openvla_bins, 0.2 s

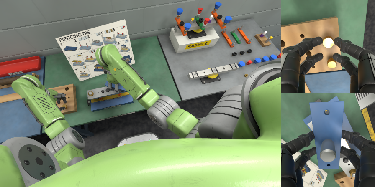R -128 -51 754, 0 39 92, -29 88 -37, 44, tips 18 -30 146, 18 30 147, -18 30 146, -18 -30 146. L -470 67 779, 0 39 92, 5 92 -39, 21, tips 18 18 146, 18 -18 147, -18 -18 146, -18 18 146. Base. Head -13 67. Camera 838, 0 -39 -92

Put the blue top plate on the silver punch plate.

113 132 127 129 117 102 58 128 128 128 128 128 128 128 128 128 128 128 128 128 128 128 128 128 128 42 128 128 128 128 128 128 128 128 128 128 128 128 128 128 128 128 128
